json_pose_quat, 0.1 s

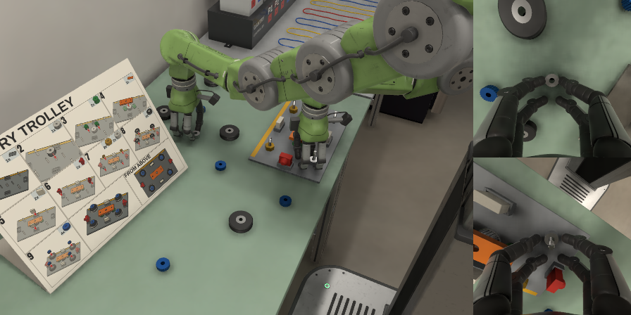R 270 -60 22, 0 0 -100, -54 84 0, 31, tips 18 -24 146, 18 23 146, -18 16 144, -18 -16 144. L 594 -30 15, 0 0 -100, -13 99 0, 18, tips 18 16 147, 18 -18 147, -18 -14 146, -18 14 146. Base. Camera 84 725 785, 31 -65 -69, -90 -44 0
{"right": {"position": [0.270, -0.060, 0.022], "rotation": [0.000, 0.284, -0.959, 0.001], "gripper": 0.031, "thumb": [0.018, -0.024, 0.146], "index": [0.018, 0.023, 0.146], "middle": [-0.018, 0.016, 0.144], "ring": [-0.018, -0.016, 0.144]}, "left": {"position": [0.594, -0.030, 0.015], "rotation": [0.000, 0.065, -0.998, 0.001], "gripper": 0.018, "thumb": [0.018, 0.016, 0.147], "index": [0.018, -0.018, 0.147], "middle": [-0.018, -0.014, 0.146], "ring": [-0.018, 0.014, 0.146]}, "base": [0.000, 0.000, 0.000]}

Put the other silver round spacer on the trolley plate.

{"right": {"position": [0.270, -0.059, 0.038], "gripper": 0.038, "thumb": [0.018, -0.025, 0.146], "index": [0.018, 0.026, 0.146], "middle": [-0.018, 0.022, 0.146], "ring": [-0.018, -0.024, 0.146]}, "left": {"position": [0.593, -0.029, 0.012], "rotation": [0.002, 0.065, -0.998, 0.000], "gripper": 0.001, "thumb": [0.018, 0.005, 0.142], "index": [0.018, -0.002, 0.140], "middle": [-0.018, -0.003, 0.140], "ring": [-0.018, 0.002, 0.140]}}
